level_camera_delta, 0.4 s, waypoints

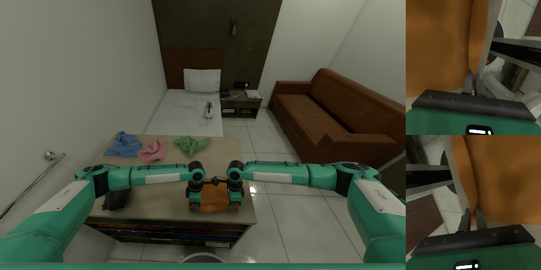R 138 696 243, -2 91 -41, 4 41 91, 13. L -34 698 241, -2 91 -41, -4 -41 -91, 6. Base. Head 0 42. Camera 1519, 0 67 74, 100 0 0

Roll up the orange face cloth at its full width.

R501499504472500501494 L500499504472500501502 E501500
